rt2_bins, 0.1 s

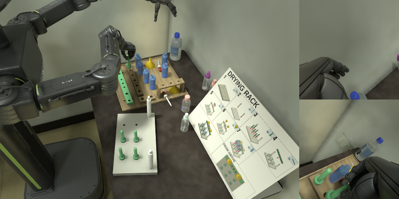R 504 204 117, 0 0 -100, 91 42 0, 5, tips 12 30 104, 20 49 105, 5 47 105, -8 35 47, -18 35 43. L 713 260 281, 14 -28 -95, -98 8 -17, 81, tips 13 10 103, 18 -89 104, 3 -90 105, -11 -90 102, -24 -88 86. Base. Camera 383 -762 875, 15 65 -75, 97 -24 -1

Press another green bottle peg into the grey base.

0 125 116 129 130 127 126 255 128 128 128 128 128 128 128 128 128 128 128 128 128 128 128 128 128 128 128 128 128 0 128 128 128 128 128 128 128 128 128 128 128 128 128 128 128 128 128 128
